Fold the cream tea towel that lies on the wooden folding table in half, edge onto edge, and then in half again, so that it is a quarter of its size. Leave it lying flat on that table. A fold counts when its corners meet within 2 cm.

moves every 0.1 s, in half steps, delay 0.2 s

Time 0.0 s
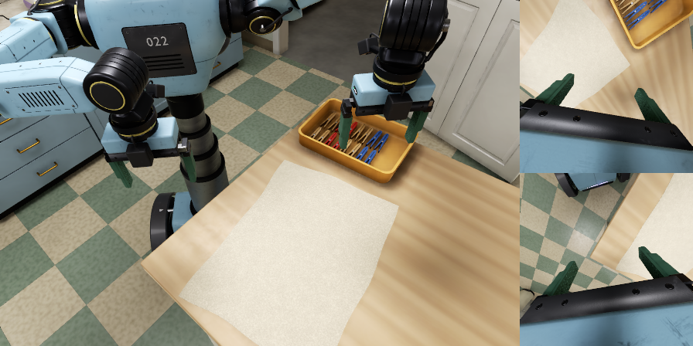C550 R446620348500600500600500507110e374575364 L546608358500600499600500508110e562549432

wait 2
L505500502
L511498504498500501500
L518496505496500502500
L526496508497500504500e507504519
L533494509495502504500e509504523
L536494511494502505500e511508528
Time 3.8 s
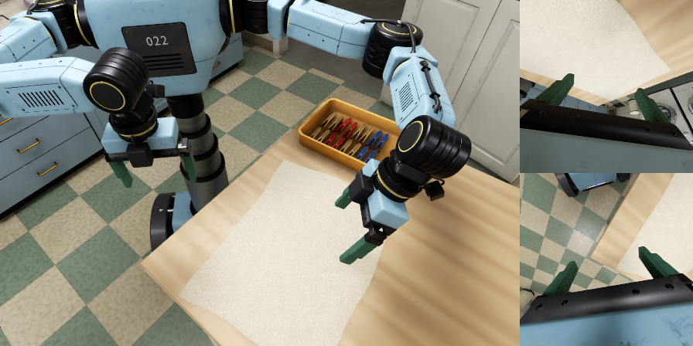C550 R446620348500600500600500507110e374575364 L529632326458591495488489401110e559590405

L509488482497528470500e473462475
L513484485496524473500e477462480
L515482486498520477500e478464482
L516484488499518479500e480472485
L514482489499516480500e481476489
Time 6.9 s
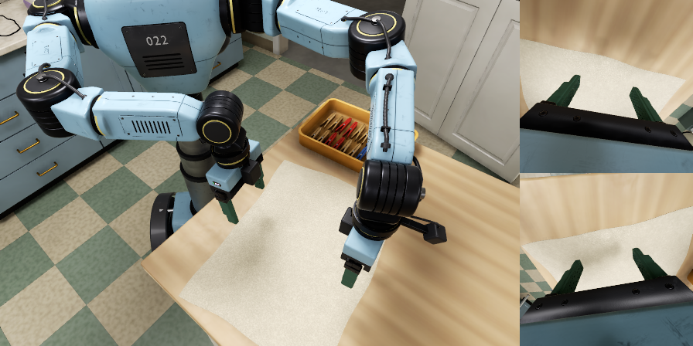C550 R484643350512599493552500586090e405588369 L537643318500600500448500415090e546580392

R502504499 L502504499
R503526496 L503528501
R505552493 L503552501500498500500
R508560494502500499500 L504560500
R506554495 L504554500
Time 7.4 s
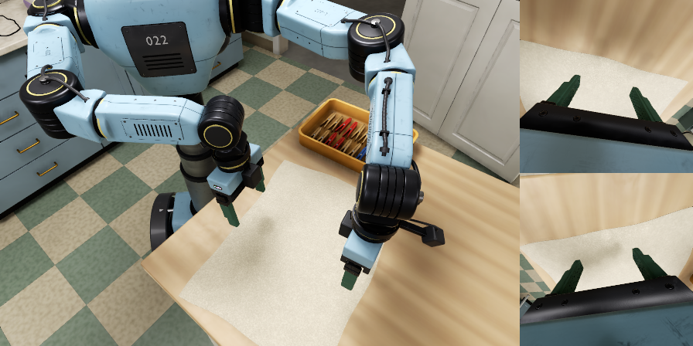C550 R485647350512599492552500585090e405589369 L537647318500600500448500415090e546582392

R503548496 L501548502
R502544499 L501544502
R502538499 L502540499
R502534499 L502534499
R499522498 L501526502499500498500
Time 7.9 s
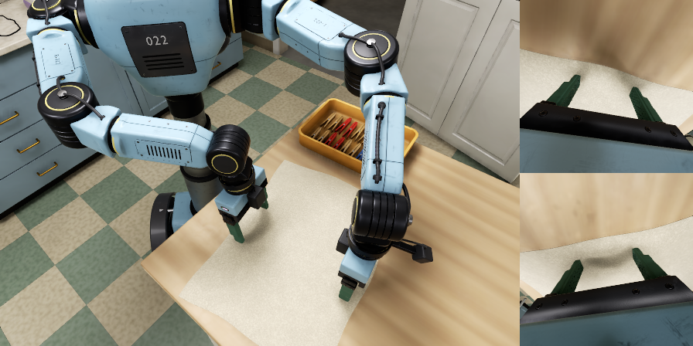C550 R486662349512599493552500585090e408598371 L538662318500600500449500414090e545590390

R499518498 L501520502
R499516498 L501516502
R499512498 L501512502
R499510498
R499508498 L501510502
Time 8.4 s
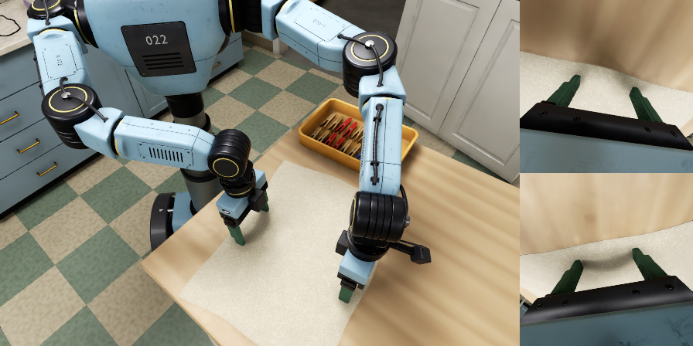C550 R486663349512599492552500585090e408598371 L538662318501600499449499414090e545590390

hold
L501508502
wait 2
R499506498502498499490 L501508502503500501490
R499506498502498499490 L501508502503500501490
R499508498502500499490 L501508502500500500490
L501510502500500500490
L501508502502500499490
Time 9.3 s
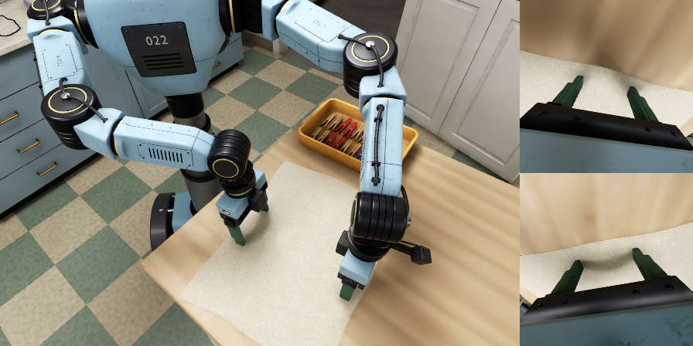C550 R486663349512599493551500586090e408598371 L538662318500600499449500414080e545590391

R500508500502500499490 L500508500502500499490
R500508500503500501490 L500508500501500502490
R501508502503500501490 L501508502501500502490
R501506502502500499490 L501508502502500499490
R501506502502500499490 L500510500502500499490
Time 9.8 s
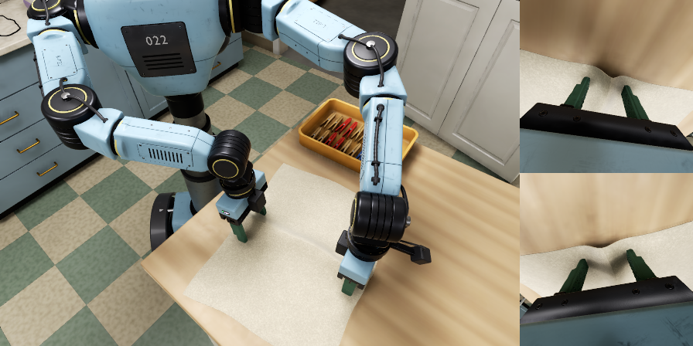C550 R486663348512599493552500586068e408598371 L538662318500600499449499414052e546590391

R500508500500500500490 L500508500500500500490
R501508502500500500490 L503508501500500500490
R501508502502500499490 L503508501502500499490
R500508500503500501490 L501508502502500499490
R499508498503500501490 L501508502500500500490
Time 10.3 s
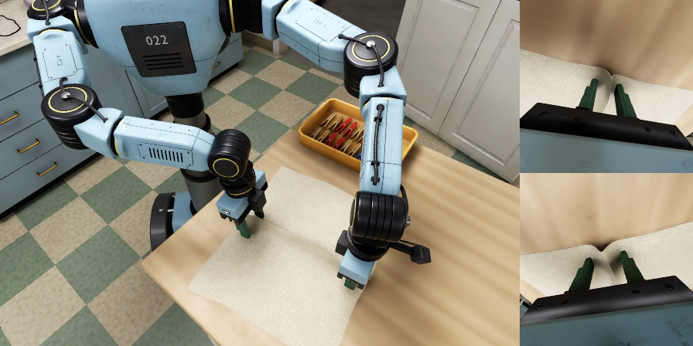C550 R486663349512599492551500586041e408598371 L538662318501600499449500414029e545590391

R500508500500500500490 L503510501501500502490
R500508500500500500490 L503508501503500501491
R500508500502500499490 L501508502502500499494
R500508500502502499490 L501508502500500500495
R498508501500502500491
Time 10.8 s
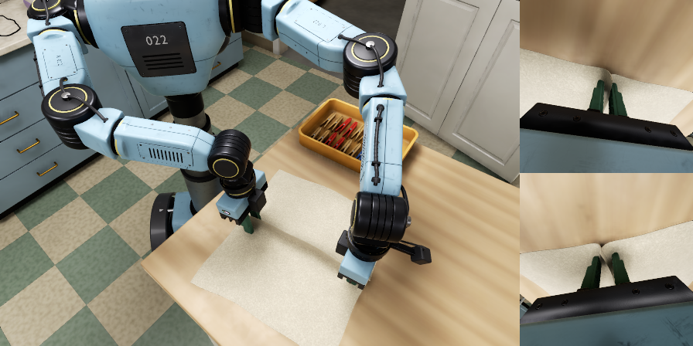C550 R486663349512599493551500586019e408598371 L537662318500600500449500414004e545590391

R498508501501500502494
R500506500501500502495 L501510502
R499508498
L501508502
hold
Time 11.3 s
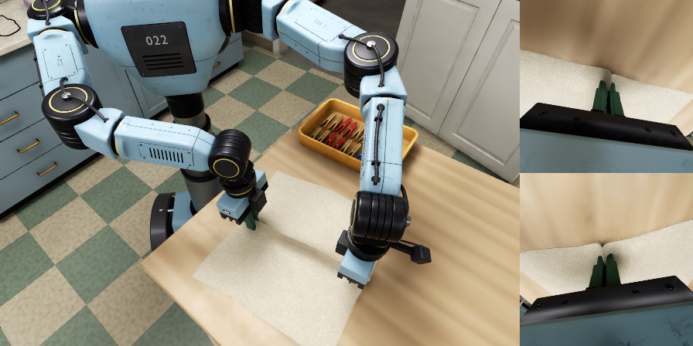C550 R486663349512599493552500586003e408598371 L537662318500600499449499414003e546590391

hold
hold
L503510501
hold
hold
L501508502
hold
hold
hold
hold
L503510501
hold
hold
L501508502
hold
hold
hold
hold
L503510501
hold
hold
L501508502
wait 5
R496484497 L501486502
R495460498 L500464500
R493440499 L496440495
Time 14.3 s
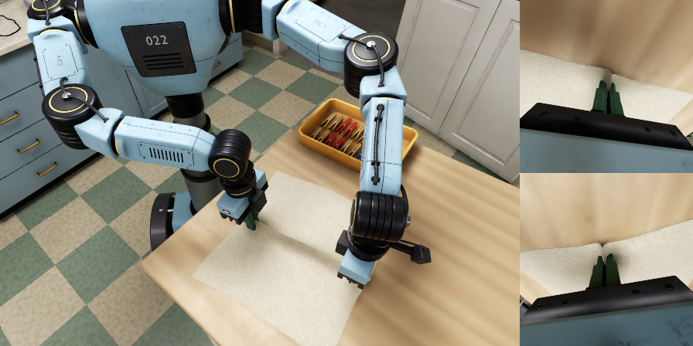C550 R486663349512599493552500586003e408597371 L537662318500600499449499414003e546590391

R489430501498500501500 L488428494498502501500
R480420496495504504500 L481420489495504503500
R473416495492506506500 L473416484492504506500
R463418493490506507500 L462416481490506507500
R454422491491506509500 L453420476489506505500e487462495
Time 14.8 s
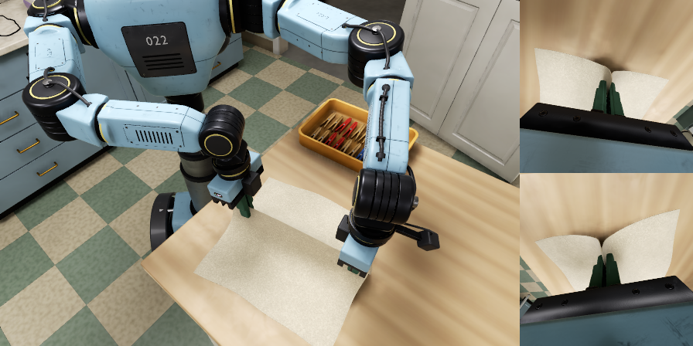C550 R483645348510599490553503585003e403586368 L534644316498600497447496415003e547582392

R445432487491506509500 L442430472489506505500
R439440483489506510500 L434438469488506508500
R431448480489506510500 L428446466488506508500
R426456480491506509500 L423454464488506508500
R420466476491506509500 L417464462490506507500
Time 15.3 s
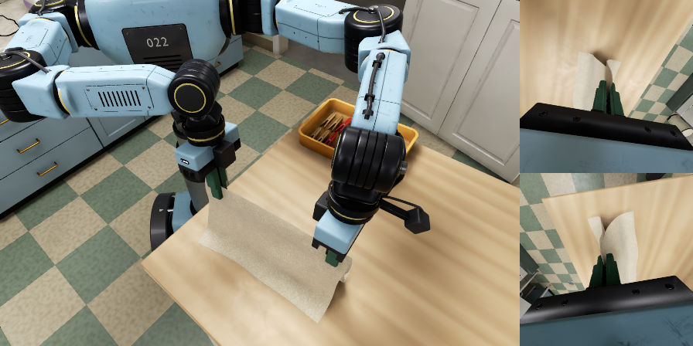C550 R471627344504598480557514581003e395576366 L521626311492599488443486419003e543576390

R419472475491506509500 L416472463490504507500e452484474
R420480476494506510500 L416480463490504507500
R423486477494506510500 L418484464487504506500
R427494477493506508500 L426490467489504505500
R437496479495504507500 L435494471492504506500
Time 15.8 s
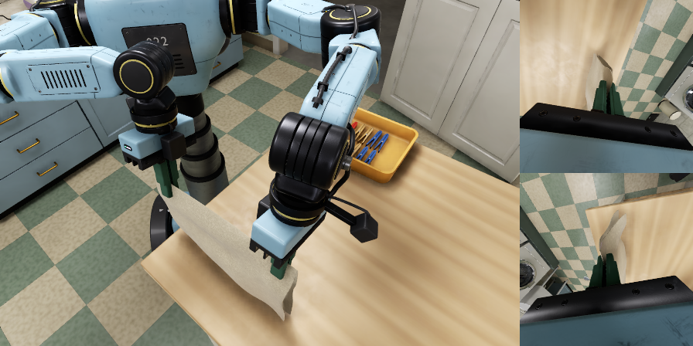C550 R448617337495595470560527575003e376568365 L496616300483596479440473424003e528572381

R445498482495504507500 L443498474494504505500
R454500487496504506500 L454500478493502503500
R472502491 L473500486
L492500493
hold
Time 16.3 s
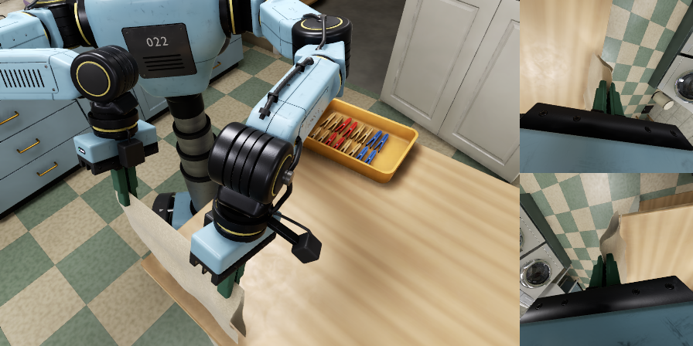C550 R434616332489593466561533571003e366567366 L480615294478594474439466428003e519573377

hold
hold
hold
hold
hold
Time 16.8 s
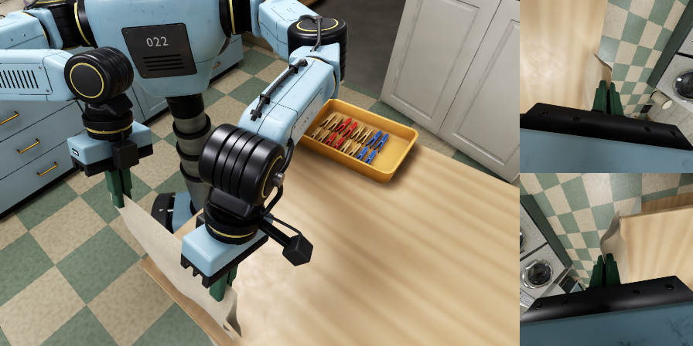C550 R433616332489593466561534571003e366567366 L479615293478594474439466428003e518573377

hold
hold
hold
hold
hold
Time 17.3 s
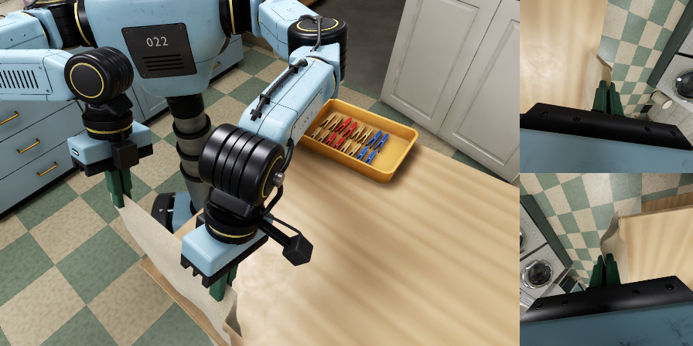C550 R433616332489593466561534571003e366567366 L479615293478594474439466428003e518573377

hold
hold
hold
hold
hold
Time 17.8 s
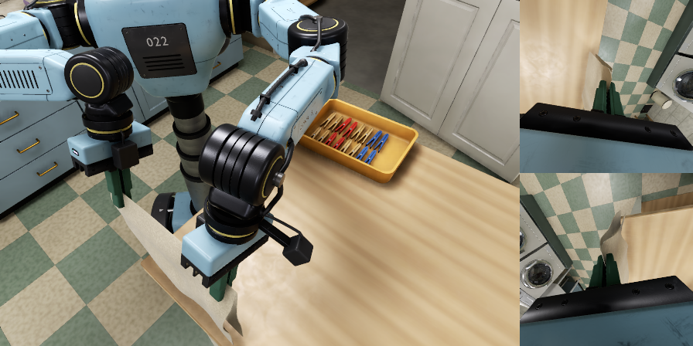C550 R433616332489593466561534571003e366567366 L479615293478594474439466428003e518574377

hold
hold
hold
hold
hold
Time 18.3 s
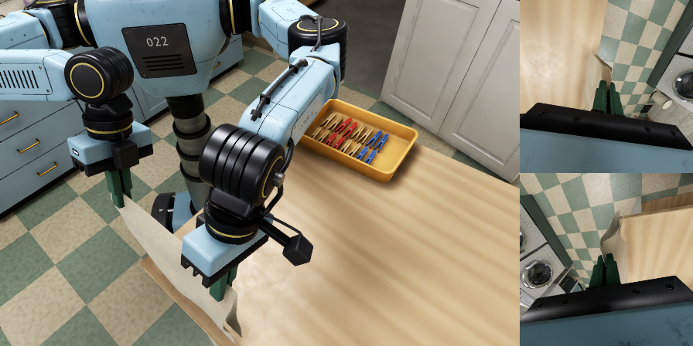C550 R433616332489593466561534571003e366567366 L479615293478594474439466428003e518574377

hold
hold
hold
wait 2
R514512520499500503500 L519508513498502501500
R530524539497500504500 L536518529496502502500e571504528
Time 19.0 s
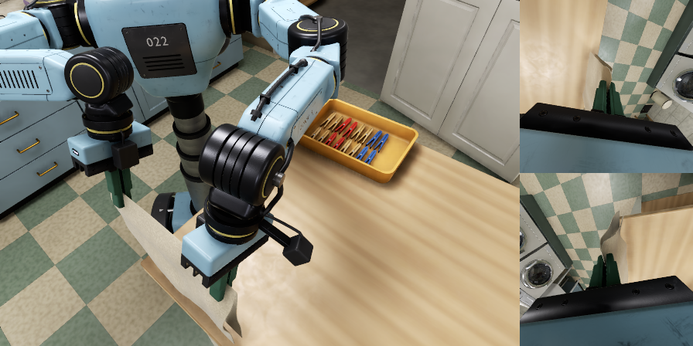C550 R433616332489593466561534571003e366567366 L479615293478594474439466428003e518574377

R540536545497500504500 L546532540495500503500e582508532
R538546546497500504500 L544544541e578518538
R534554543 L541554540498498501500e567524534
R534558543499500503500 L541554538496498502500e565524538
R534560543 L541556538496500502500e558526537
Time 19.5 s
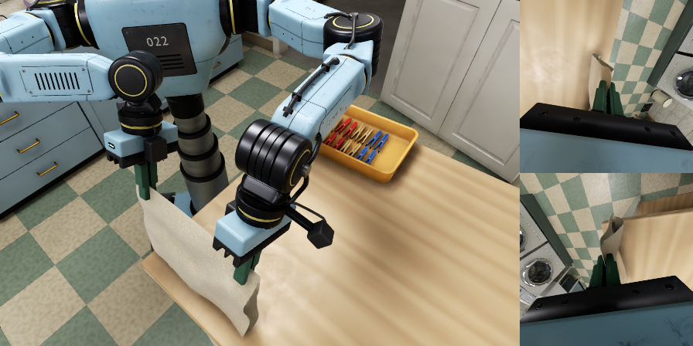C550 R441624342487592462561537570003e373569365 L487623302476593472439463430003e533576383

R533560542499500503500 L540558536e548524535
R532562540 L537560535498500501500e542524533
R532560540502500504500 L537558535
R533560542500500504500 L538558537496498502500
R533560542 L538558537
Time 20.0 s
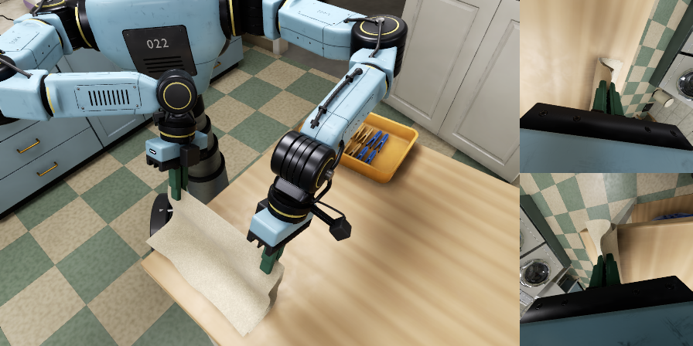C550 R450639352486591461560539570003e384576364 L496638313474592470440460431003e548582393

R533558542 L538556537498500501500
R532552540499500503500 L538550537498500501500
R532546538 L536544534
R529540537 L533536531498498501500
R525532533500500500500 L529530528496500502500
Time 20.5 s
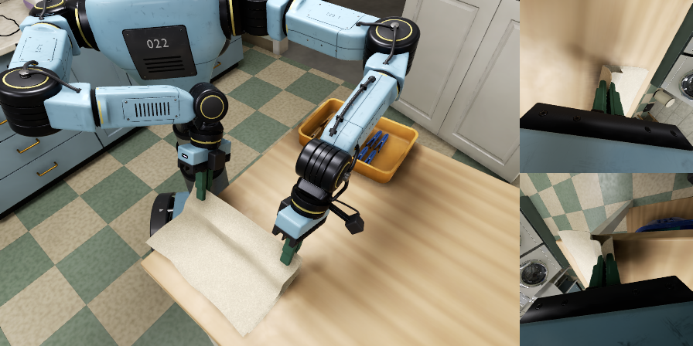C550 R459653362484590459559542569003e397584366 L505652323473591468441458431003e557589403

R520524528 L526524525
R513514518501500502500 L518512514
R504508509
L504502498
hold
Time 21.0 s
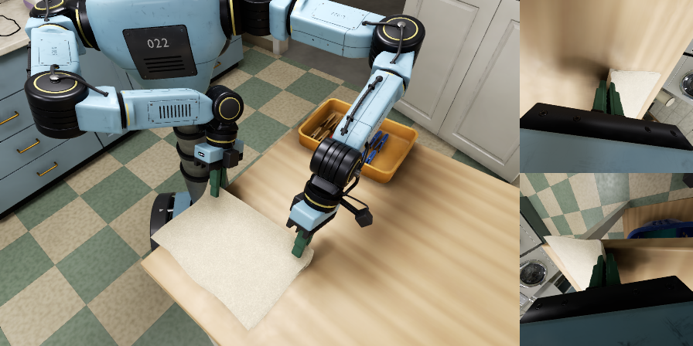C550 R464659368483589458559543568003e405589369 L511658329472590467441457432003e563592410

L500500500500500500500
hold
hold
R502502504
L500500500500500500500
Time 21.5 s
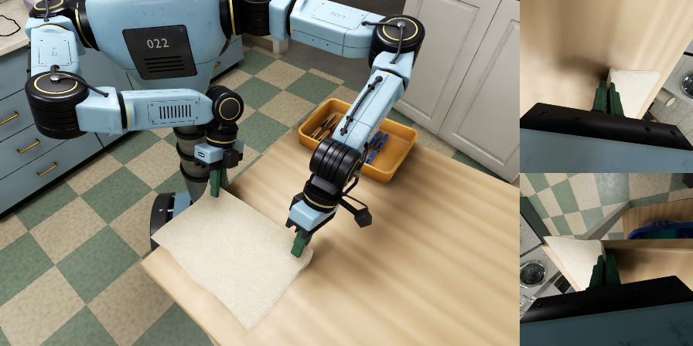C550 R464659369483589459559543568003e405589369 L510658329471590467441457432003e563592410

hold
hold
hold
L502500499500500500535
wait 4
L506488508499498498500
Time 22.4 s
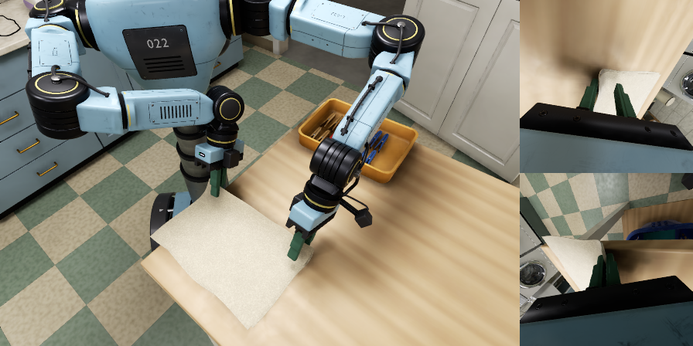C550 R464660369483590459559543569003e406589369 L510658329471590468441457432038e563592410

L514470520
L510454535504502505500
L497448548511508514500
L476452556518512520500
L458462560522514523500
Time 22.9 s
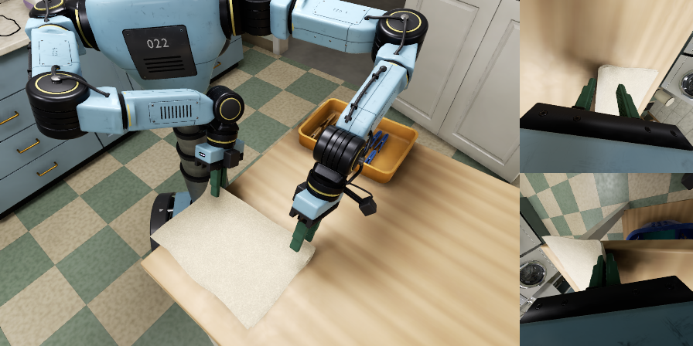C550 R464660369483590459559542569003e406589369 L512650335469590469441457431038e566589417

L444474563523516525500
L435486562523516525500
L426498558524516526500e493506486
L421510553524516526500
L429518545518512520500
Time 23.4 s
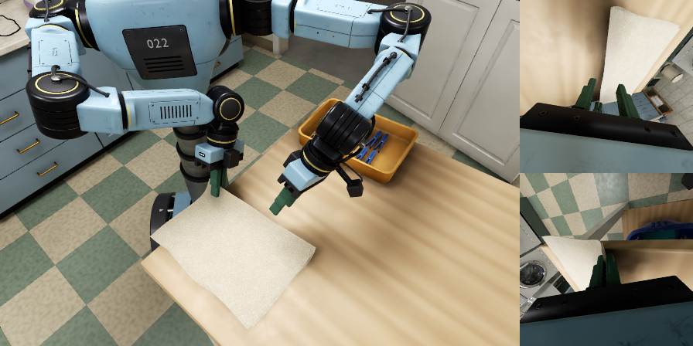C550 R464660369483590459559542569003e406589369 L498643351447585492441457431038e567590418

L438524537512508512500
L458518523
L483510510
hold
L502500499
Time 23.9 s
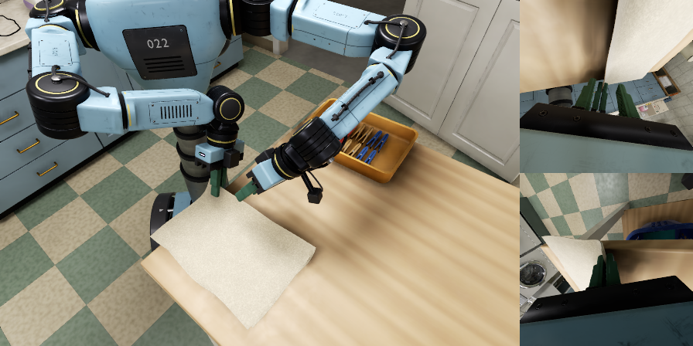C550 R464660369483590459559542569003e406589369 L483647360437577507441458431038e564593413

hold
hold
L487514502500500500493
L475528503
L471534505501502502500
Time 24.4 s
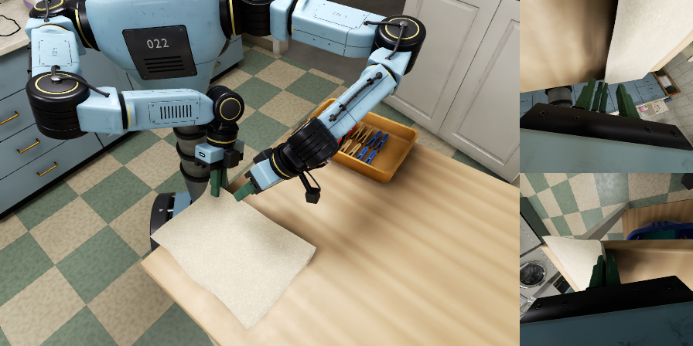C550 R464660369483590459559543569003e406589369 L481649360437577506441458431038e564594413

L475530503
L477526502
L479522503e491500486
L487512502e493500490
Le499498498
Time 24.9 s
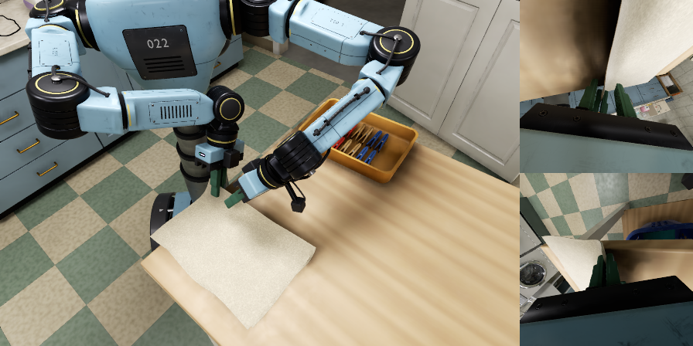C550 R464660369483590459559542569003e406589369 L475656361436577507441458431031e561597409

hold
L500500500
R500500500500500500540 L498500501500500500485
R500498500500500500540 L500500500
R497496504500500500540
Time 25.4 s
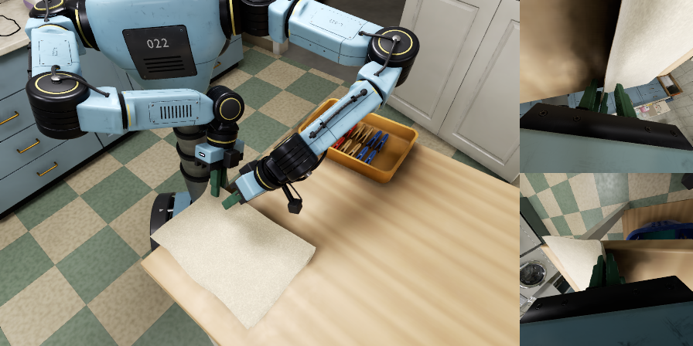C550 R464660369483590459559542569003e406589369 L474657361436577507441458431031e561597408

R482494518500500500535
R464494531501502497500
R457492532505506487500
R457492525510510475500 L498500501
R459492515512514470500 L496500502497498499500
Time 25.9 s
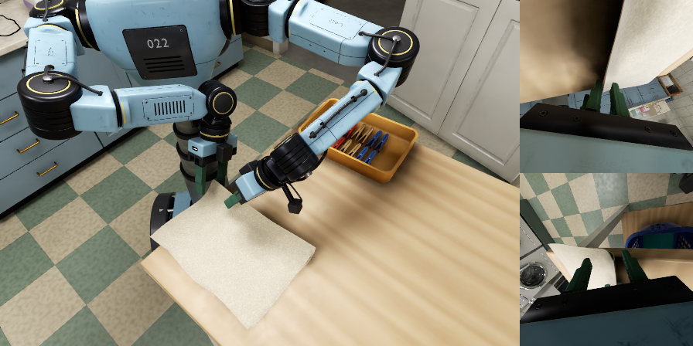C550 R459658373485590460560541569055e403588368 L474657361436577507441458431016e561597408

R460494508514514469500 L494502505496498495500
R461494503514514469500 L491502509492496493500
R463496498514514469500 L485502514489492490500
R464496490514514469500 L482502518485490487500
R464498486514514469500 L478502519484490485500
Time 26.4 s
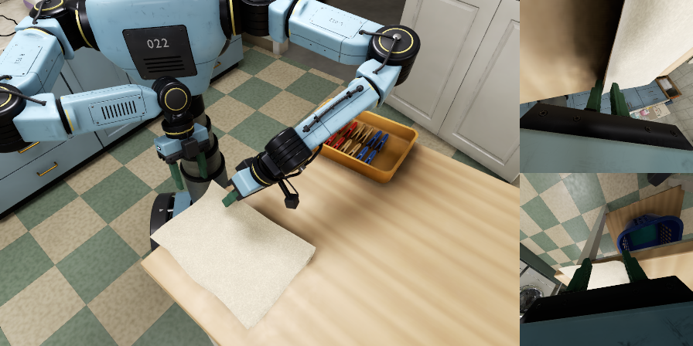C550 R447656376510596473578510562055e374591363 L472657363440580500442457431016e561595408

R467500482514514469500 L476502520484490485500
R468502480513512467500 L478504519482490486500
R469500477513512467500 L479502517482490486500
R470500474514514469500 L482500513486490489500
R471504472514514469500 L488502508492492493500
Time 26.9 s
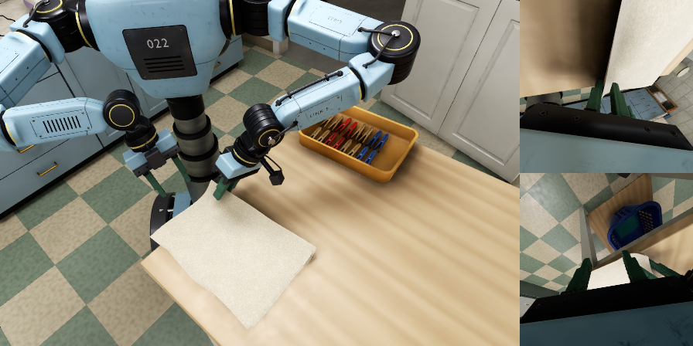C550 R438656371536592482583478551055e345598369 L466658368452586482442454433016e559593405

R475504470513514467500 L494502505496496495500
R475504470513514467500 L497500504496498497500
R475504472513514467500
R477506471513514467500 L500500500
R479506470514514469500
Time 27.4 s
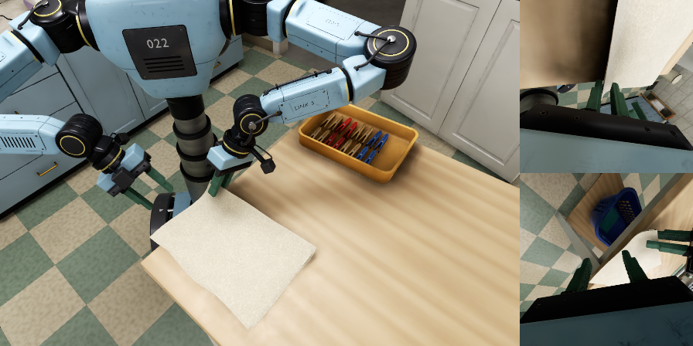C550 R431657364557581487578450537055e328603379 L464658370457587476443453433016e558594403

R482506471514514469500
R485506474513514467500
R485506474513514467500
R486506476513512467500
R489506477513514467500
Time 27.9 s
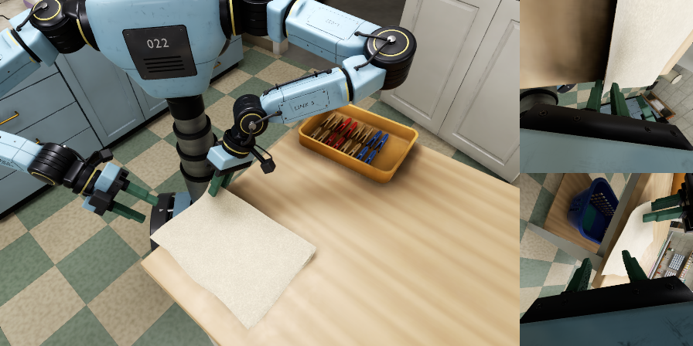C550 R426659357577562488563425519055e317607390 L464658370457587476443453433016e558594403

R493506477513514467500
R494506478511514468500
R499506479512514470500
R504508476513512472500e517574536
R513508472510510475500e530578530
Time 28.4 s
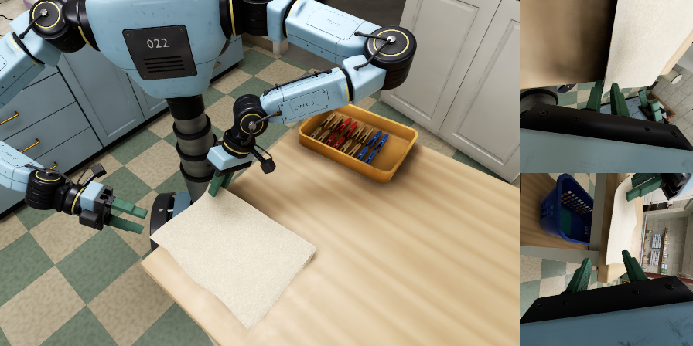C550 R424661350591536482537407500055e315621401 L464658370457587476443453433016e558594403

R530508475506506484500e538562510
R544506477e543542488
R545504483
R536502492
R521500497
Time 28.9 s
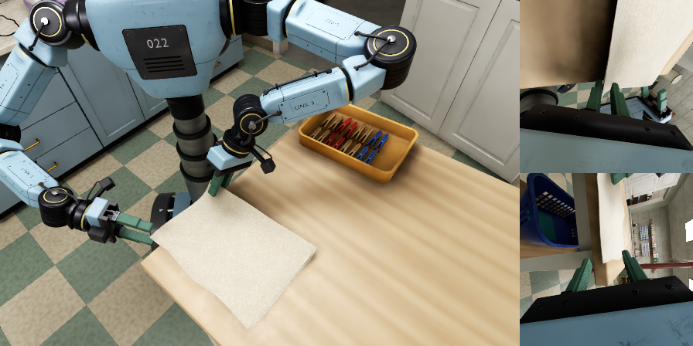C550 R432663343594526480525403494055e324635402 L464658369457587476443453433016e558594403

hold
hold
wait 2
R504500498500500500460 L501502502500500500484
R505500497500500500460 L502504504
R506500499500500500460
